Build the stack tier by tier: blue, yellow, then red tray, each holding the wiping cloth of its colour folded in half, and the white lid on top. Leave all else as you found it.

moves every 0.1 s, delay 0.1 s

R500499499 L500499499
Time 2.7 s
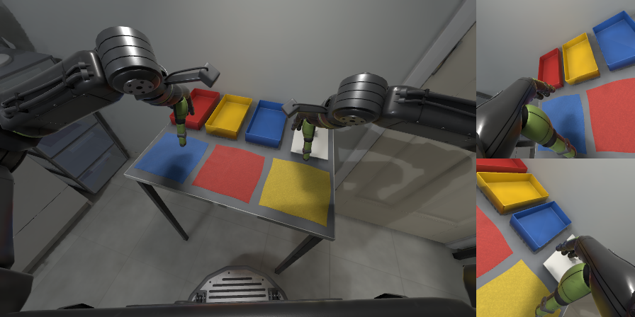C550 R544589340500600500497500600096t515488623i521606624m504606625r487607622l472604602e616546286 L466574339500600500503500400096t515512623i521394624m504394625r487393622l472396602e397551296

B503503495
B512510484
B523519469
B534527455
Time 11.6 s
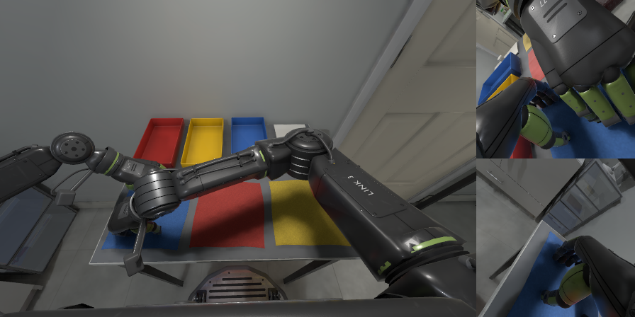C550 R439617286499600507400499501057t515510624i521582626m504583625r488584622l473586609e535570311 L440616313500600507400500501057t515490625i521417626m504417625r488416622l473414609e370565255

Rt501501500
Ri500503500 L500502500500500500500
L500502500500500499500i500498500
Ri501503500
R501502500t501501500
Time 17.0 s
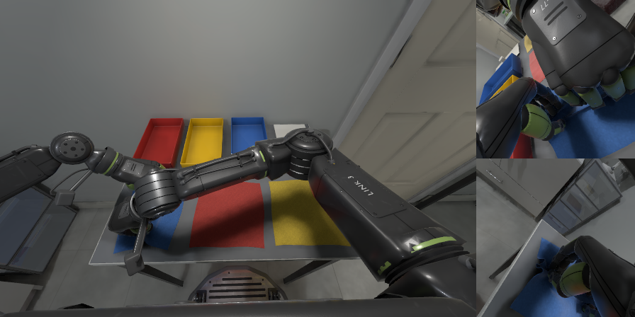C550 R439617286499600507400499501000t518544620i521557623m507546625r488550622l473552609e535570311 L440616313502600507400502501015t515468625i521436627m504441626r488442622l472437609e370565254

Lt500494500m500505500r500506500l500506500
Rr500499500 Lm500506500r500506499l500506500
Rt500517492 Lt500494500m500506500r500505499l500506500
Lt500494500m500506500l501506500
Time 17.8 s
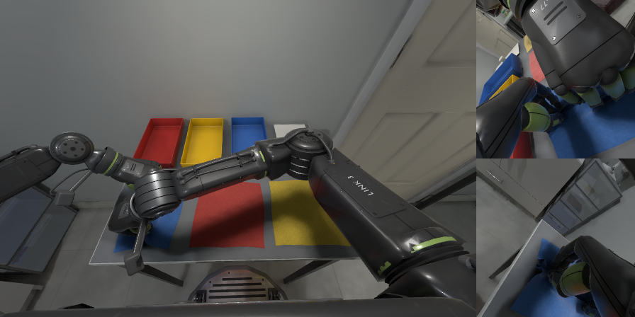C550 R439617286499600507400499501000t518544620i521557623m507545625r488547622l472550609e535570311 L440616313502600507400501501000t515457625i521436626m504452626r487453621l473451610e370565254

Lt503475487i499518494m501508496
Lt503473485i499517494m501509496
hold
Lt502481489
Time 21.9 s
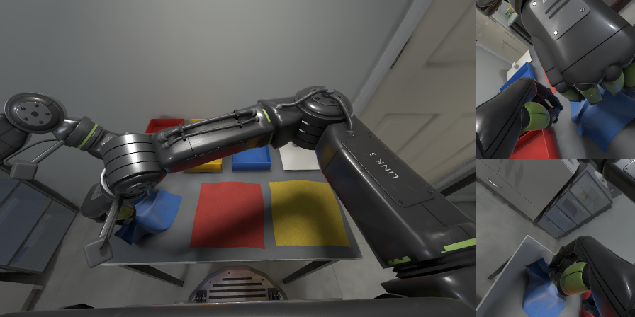C550 R440595286500600507400500501000t517547619i521558624m505538621r488547622l472550609e534549313 L440596312499600505400499500000t516444619i521440625m504455622r487445622l472444610e371560257

L500518498491499500500t499538504i500478501m500476501r501483499l501482499
L500520498491499500500t499521500m501487499r501490499l501488498
L500520497493499500500t500508499r500492499l502493499
L501520496495499500500t500503499
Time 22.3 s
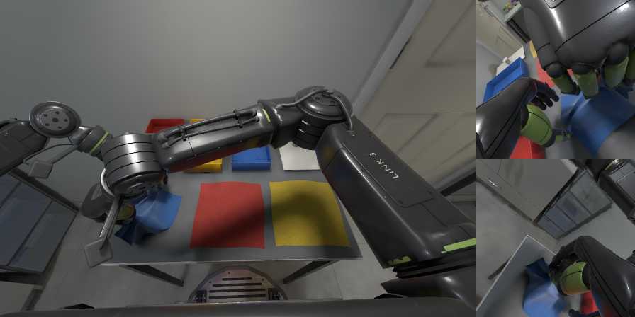C550 R440595286500600507400500501000t517547619i521558624m505538621r488547622l472550609e534549313 L440602311500600493400500499053t515487626i521418626m503420626r488420622l471418611e372564259

L501520496496500500500
L500520497497500500500m500499500r500499500
L500516498
L501511497
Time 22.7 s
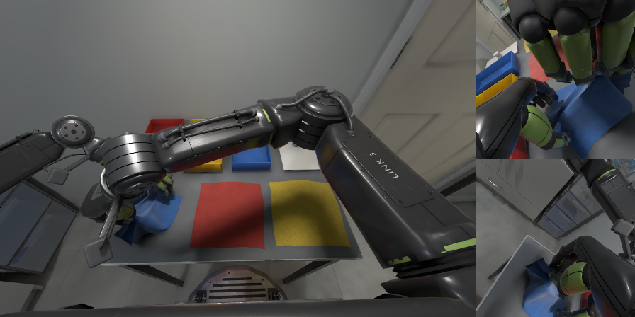C550 R440595286500600507400500501000t517547619i521558624m505538621r488547622l472550609e534549313 L439613310500599485400500498061t515491624i521415626m504415626r487414622l472413610e372567259

L501505498500500500500
hold
hold
hold
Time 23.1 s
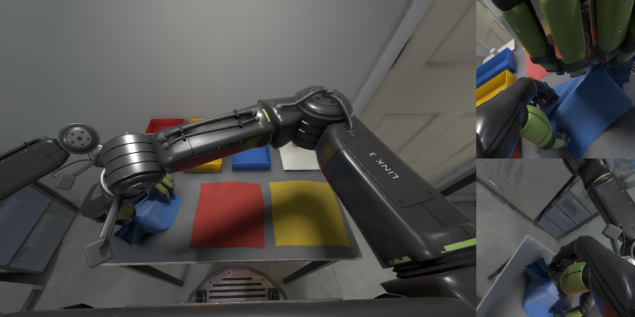C550 R440595286500600507400500501000t517547619i521558624m505538621r488547622l472550609e534549313 L439616309500599484400500498062t515491624i521415626m504415626r488414622l472413610e373567259

hold
Lt500495500i500503500m500505500r500505500l500503500
hold
Lt500495500i500504500m500505500r500505500l500503499
Lt500496500i500504500m500505500r500505500l500503499
Lt500496500i500504500m500506500r500505500l500503500
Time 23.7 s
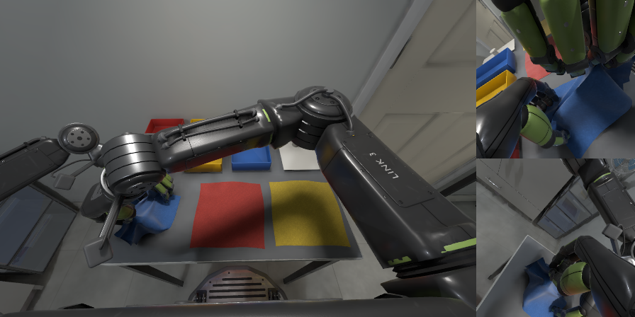C550 R440595286500600507400500501000t517547619i521558624m505538621r488547622l472550609e534549313 L439616309500599485400500498053t515487624i521418626m504420626r488419622l473417609e373567259

Lt500496500i500505500m500506500r500505500l500505500
Lt500496500i500506500m500506500r500505500l500506500
Lt500496500i500506500m500506500r500505500
Lt500496500i500506500m500506500r500505500l500505500
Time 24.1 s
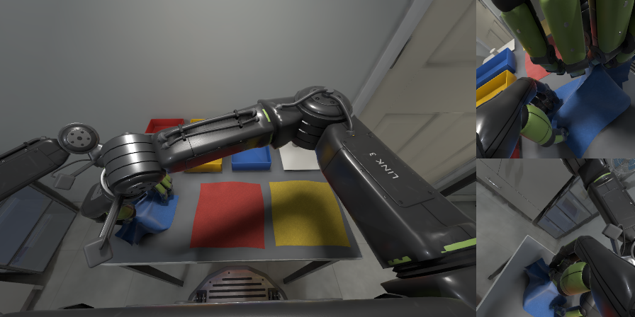C550 R440595286500600507400500501000t517547619i521558624m505538621r488547622l472550609e534549313 L439616309500599485400500498041t515482624i521425626m504427626r488425622l473423609e373567259

Lt500496500i500507500m500506500r500505500l500505500
Lt500496500i500507500m500506500r500505500l500505500
Lt500495500i500507500m500506500r500505500l500505500
Lt500495500i500507500m500506500r500505500l500505500
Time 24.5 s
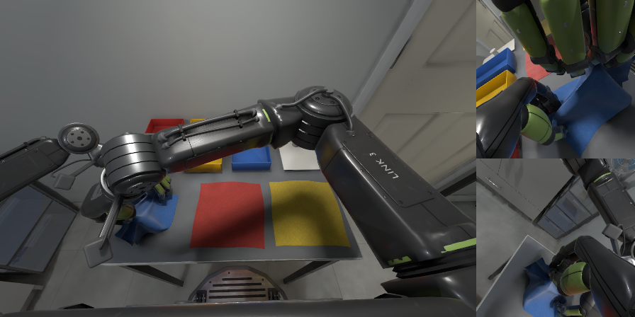C550 R440595286500600507400500501000t517547619i521558624m505538621r488547622l472550609e534549313 L439616309500599485400500498030t515478625i521432626m504434626r488431622l472428609e373567259

Lt500495500i500507500m500506500r500505500l500505500
Lt500495500i500507500m500506500r500505500l500505500
Lt500495500i500507500m500506500r500506500l500505500
Lt499495500i500507500m500506500r500506500l500505500
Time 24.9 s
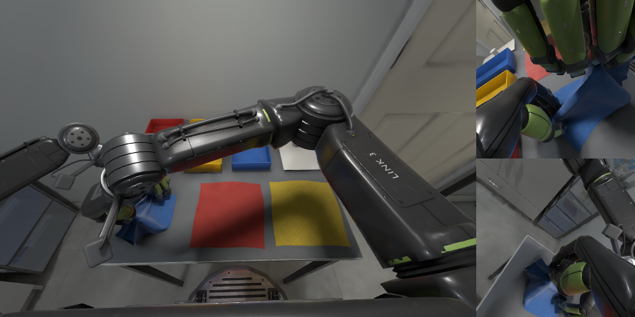C550 R440595286500600507400500501000t517547619i521558624m505538621r488547622l472550609e534549313 L439616309500599485400500498015t516472625i521441626m504442626r488438622l472435609e373567259

Lt499495499i500508499m500506499r500506500l500505500
Lt500494500i500508499m500506500r500506500l500505500
Lt500495500i500507498m500506499r500506500l500505500
Lt500496500m500505500r500506500l500505500
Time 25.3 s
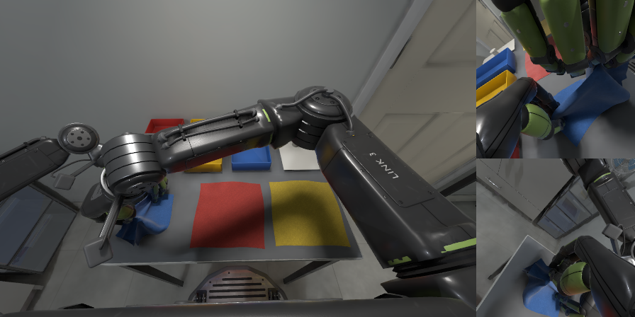C550 R440595286500600507400500501000t517547619i521558624m505538621r488547622l472550609e534549313 L439616309500599485400500498001t515466624i521450626m504449626r488445622l472441609e373567259

Lt500494499r500506500l500505500
Lm500501499r500505500l501508500
Lt501487496i499506498m500503498
Lt502480493i499509496m501505497
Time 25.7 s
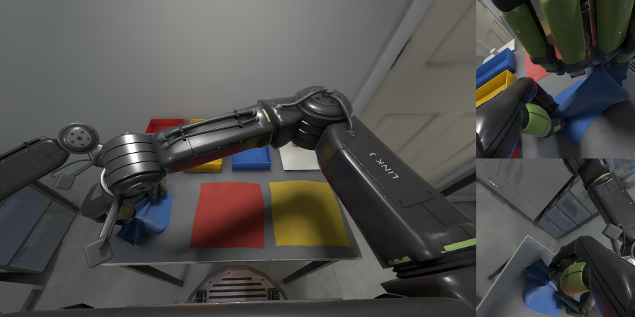C550 R440595286500600507400500501000t517547619i521558624m505538621r488547622l472550609e534549313 L439616309500599485400500498000t515466625i521452625m504451626r487452622l472449609e373567259

Lt502479492i499511495m501506497l500501500
Lt502480493
Li498511495
hold
hold
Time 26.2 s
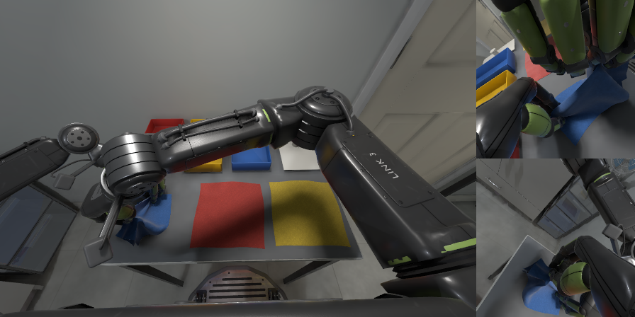C550 R440595286500600507400500501000t517547619i521558624m505538621r488547622l472550609e534549313 L439616309500599485400500498000t515464624i523451625m504452625r488453622l472451609e373567259

hold
R501498499 L501497500
L501494502502500500500
R501497499 L501490504503500500500
R501497499 L501488505504500500500
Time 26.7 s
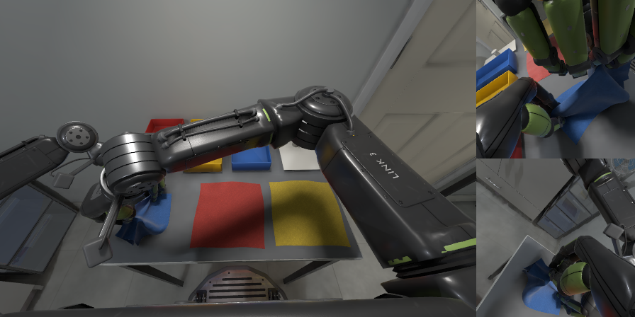C550 R440595286500600507400500501000t517547619i521558624m505538621r488547622l472550609e534548313 L439615310500599486400500498000t515464624i522451625m504452625r488453622l472451609e372567259

R501496499 L502487505505500500500
R501496499 L502486505505500500500
R501496499 L501485504505500500500
R500497499 L500485503504500501500
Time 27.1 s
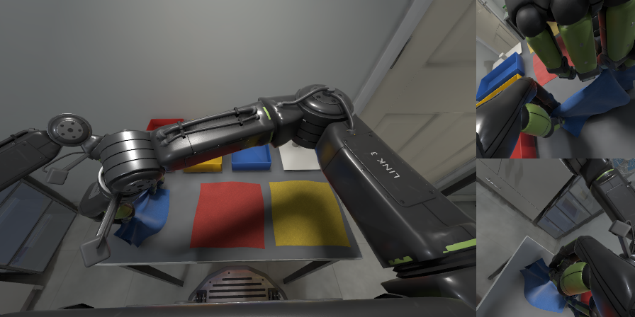C550 R440594286500600507400500501000t517547619i521558624m505538621r488547622l472550609e534548313 L440609313501600493400500498000t515464624i522451625m504452625r488453622l472451609e372566259

R500497499e498495499 L500485502504500501500
R501496499e500490499 L501485502505500500500e498493498
R502496500e500489499 L501485501505500500500e498491497
R502496500e500489499 L502483501504500500500
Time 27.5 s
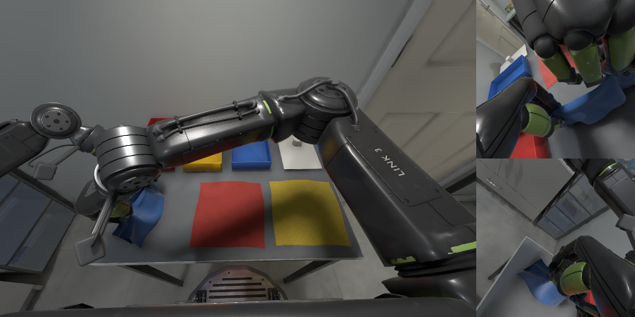C550 R439592286500600507400500501000t517547619i521558624m505538621r488547622l472550609e534545313 L439603314500600500400500498000t515463624i522451625m504452625r488453622l472451609e372563259

R501496500e499493499 L502485501504500500500
R501496499 L501485501504500500500
L501487501503500500500
Rt501514493 L502492499502500500500
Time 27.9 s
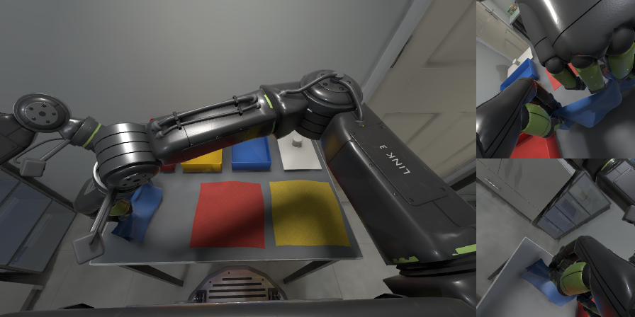C550 R440591286500600507400500501000t517547619i521558624m505538621r488547622l472550609e535542313 L440597315500600506400500498000t515463624i522451625m504452625r488453622l472451609e371561258

R501498499 L502496499
hold
hold
hold
R502495500 L502494501
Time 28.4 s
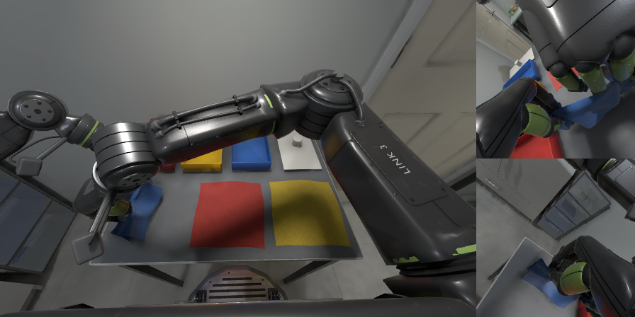C550 R440590286500600507400500501000t517547620i521558624m505538621r488547622l472550609e535542313 L440595315500600507400500498000t515463624i522451625m504452625r488453622l472451609e371561258

R503491502 L504490502501500500500
R505484504e505484499 L506485504502501501500
R507478506e508473497 L508481506502501501500
R508477507501500500500e510470496 L509479508502500500500
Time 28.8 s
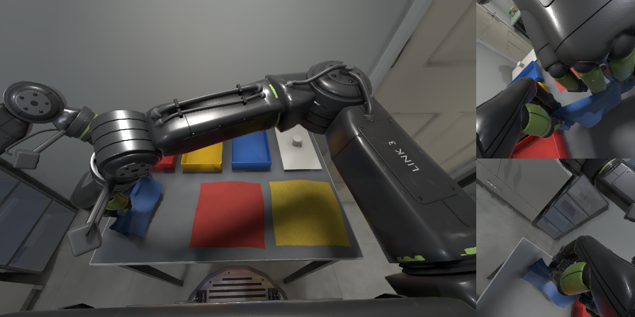C550 R441586287500600507400500501000t517547620i521558624m505538621r488547622l472550609e536539313 L441591317500600509400500499000t515463624i522451625m504452625r488453622l472451609e372560260

R509480508e511474496 L509480508503500500500
R510485509501500500500e512484499 L511486509
R512491510e513494501 L513493510502500500500
R513495510 L514497512
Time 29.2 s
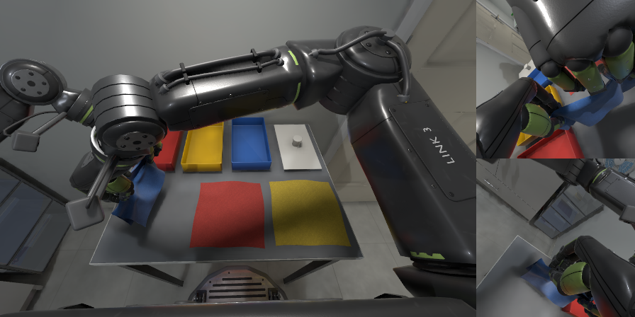C550 R444578291500600509400500501000t517547620i521558624m505538621r488547622l472550609e541528311 L445584321500599512400500499000t515463624i522451625m504452625r488453622l472451609e374560267

R513497511 L514498512
R513497511 L515497512
R515498512500499500500 L515497513
R516499513 L516498514501500500500
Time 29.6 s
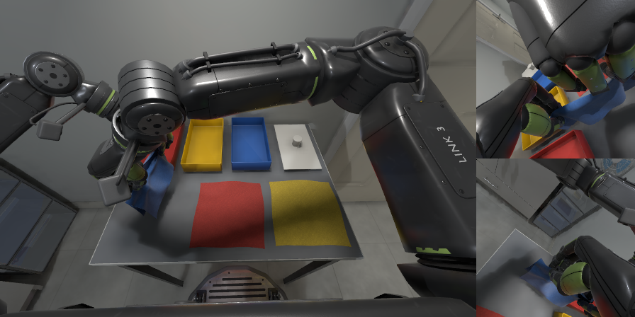C550 R450577297500600509400500501000t517547620i521558624m505538621r488547622l472550609e547528312 L451583327500599512400500499000t515463624i522451625m504452625r488453622l472451609e378561274

R516499514 L517498515
R517499515501500500500 L517497514501499500500
R517498516 L518497514
R517497516 L518498514501500500500
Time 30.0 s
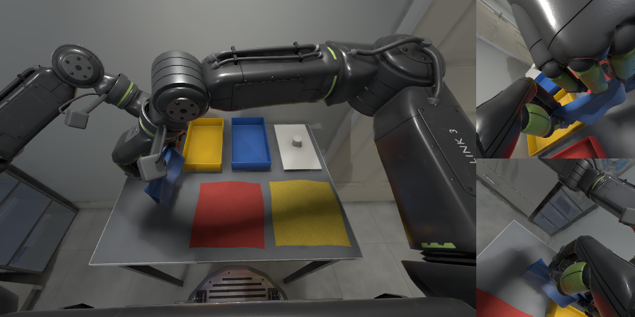C550 R457577303500600510400500500000t517547620i521558624m505538621r488547622l472550609e555531313 L458583334500599513400500498000t515463624i522451625m504452625r488453622l472451609e384562281

R518497516500499500500 L518499515e514497516
R519497517 L519499516502500500500
R520498517 L519499516
R520498517 L519499516
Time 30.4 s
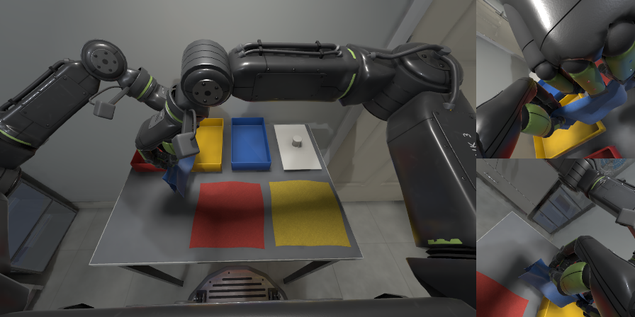C550 R464577311499600509400500499000t517547620i521558624m505538621r488547622l472550609e563533313 L466583341500599515400500499000t515463624i522451625m504452625r488453622l472451609e390561289

R519498517 L519499517
R518499517 L519499517
R519500517501499500500 L518499516501499500500
R519499517 L519498516
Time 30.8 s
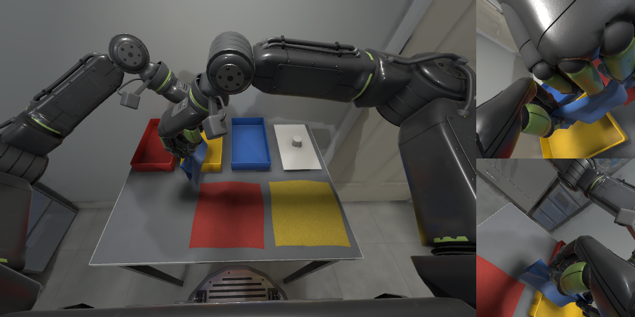C550 R472577319500600509400500499000t517547620i521558624m505538621r488547622l472550609e570536313 L473583348500599515400500499000t515463624i522451625m504452625r488453622l472451609e398561296

R519498517 L519498516
R520499517 L520498516501500500500
R521500516 L520499516
R521499516 L519498516502500500500
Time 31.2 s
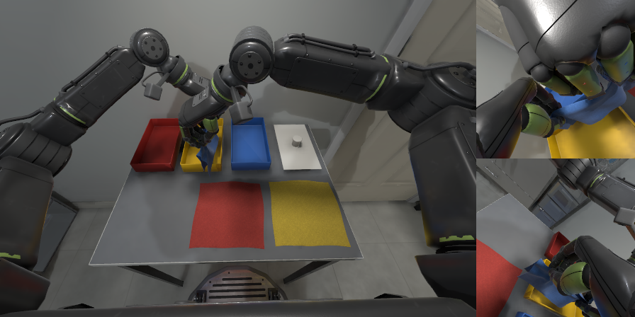C550 R480577326499599510400500498000t517547620i521558624m505538621r488547622l472550609e577539312 L481583356500599515400500498000t515463624i522451625m504452625r488453622l472451609e406560301

R520498516 L518498516
R519499515500499500500 L518498515
R518500516 L518499515
R517500515 L518499515
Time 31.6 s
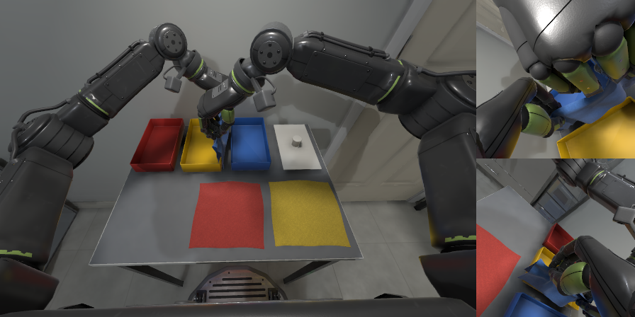C550 R488577334499599510400499498000t517547620i521558624m505538621r488547622l472550609e582542310 L489583363500599516400500498000t515463624i522451625m504452625r488453622l472451609e416559306

R518500515 L518499514501499500500
R519500515 L519501515502499500500
R520501516 L520503517
R520504515 L519505516
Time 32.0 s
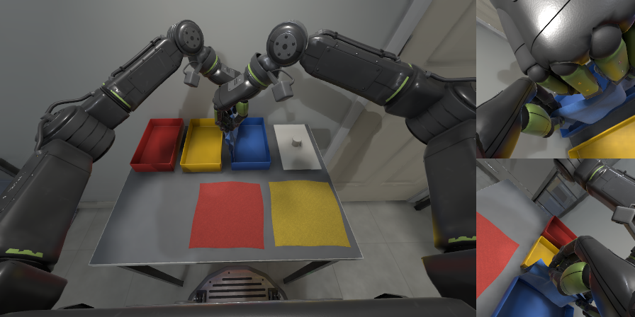C550 R496577341499599510400499498000t517547620i521558624m505538621r488547622l472550609e586544308 L497583370499598517400500497000t515463624i522451625m504452625r488453622l472451609e426557309

R519507515 L517507514502500500500
R512509511 L510510509
R506510506e502503499 L504513503
R502514502501500499500 L500517500e501506500
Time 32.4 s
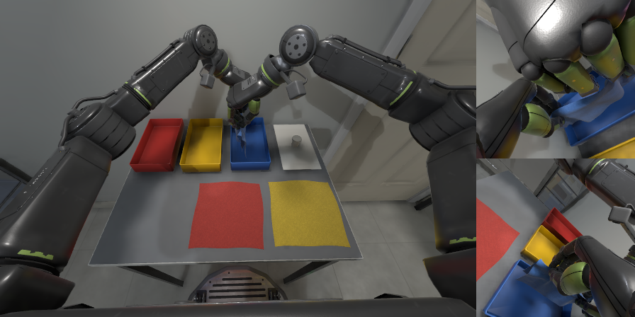C551 R502581346499599510400499497000t517547620i521558624m505538621r488547622l472550609e589547307 L503587376499598519400500497000t515463624i522451625m504452625r488453622l472451609e435556311

R500517500 L499520499
R498515499 L499516499
R498513499 L499513499
R498505499
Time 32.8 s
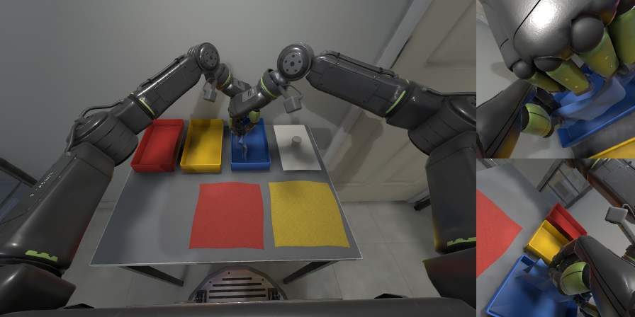C551 R503588347500599511400500498000t517547620i521558624m505538621r488547622l472550609e590549307 L503596376499598519400500497000t515463624i522451625m504452625r488453622l472451609e435561311

R499501498
hold
L500499499
hold
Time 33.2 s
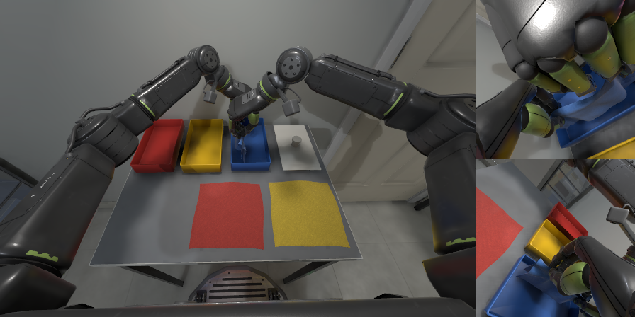C551 R503589347500599511400500497000t517547620i521558624m505538621r488547622l472550609e590550307 L503597376499598519400500497000t515463624i522451625m504452625r488453622l472451609e435561311

hold
R499499499 L499499498
R498498499
hold
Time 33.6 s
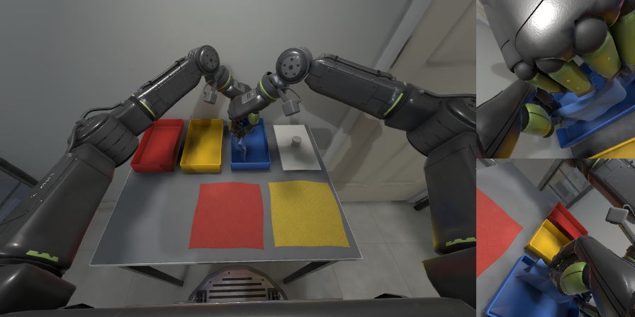C551 R503589347500599511400500498000t517547620i521558624m505538621r488547622l472550609e590550307 L503597376499598519400500497000t515463624i522451625m504452625r488453622l472451609e435561311

L499499499
hold
hold
R499500499
L498500499
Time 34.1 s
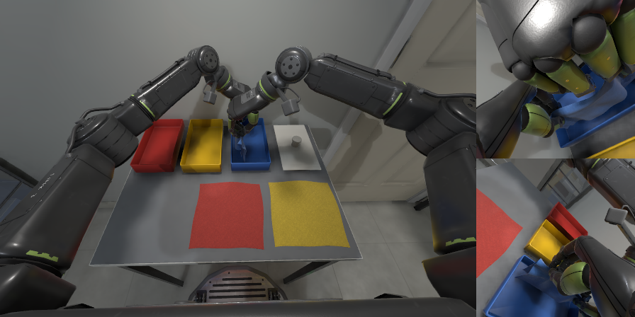C551 R502589347500599511400500497000t517547619i521558624m505538621r488547622l472550609e590550307 L503597376499598519400500497000t515463624i522451625m504452625r488453622l472451609e435562311

R498501499 L497502499
R497502500500500501500 L496503499
R495503500 L495503499
R492501499 L494502499
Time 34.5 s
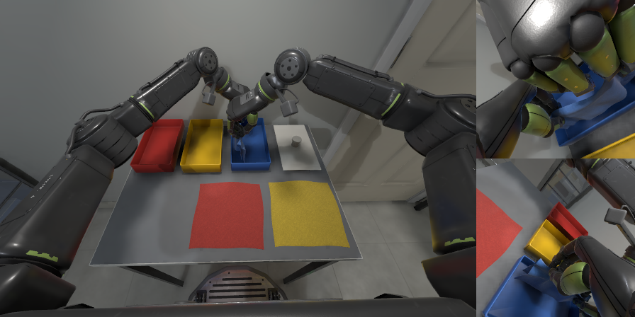C551 R502590347499599511400500497000t517547619i521558624m505538621r488547622l472550609e589551307 L502598376499598519400500497000t515463624i522451625m504452625r488453622l472451609e434562310

R489499498 L493502499
R487498498 L492501499
R488499499 L493500499
R493500499 L496500498
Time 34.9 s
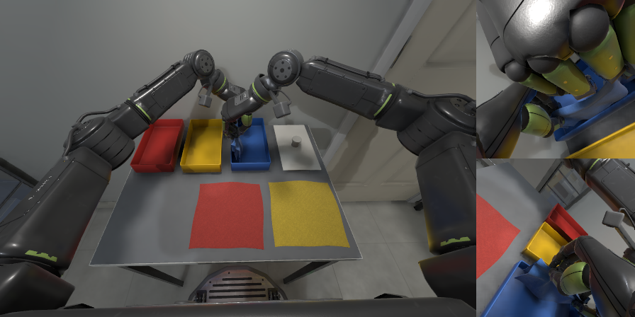C551 R497590347499599511400499497000t517547620i521558624m505538621r488547622l472550609e586551309 L499599376499598519400500497000t515463624i522451625m504452625r488453622l472451609e432563310

R497501499 L499501498
R502504499 L500501499
R506507499 L501501499
R508507499 L501501499
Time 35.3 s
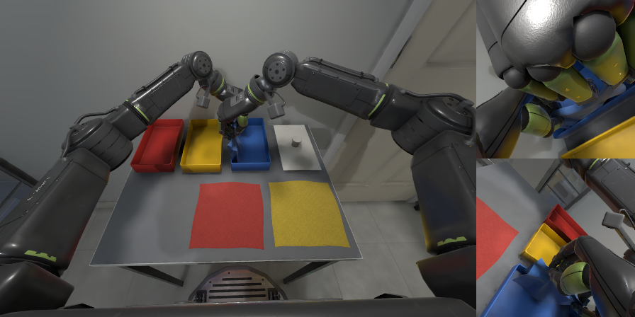C551 R496592347499599511400499497000t517547619i521558624m505538621r488547622l472550609e585551309 L498600376499598519400500497000t515463624i522451625m504452625r488453622l472451609e431564310

R508505499 L501501498
R508504500 L501501498
R507504500 L501501499
R507504499 L501500499
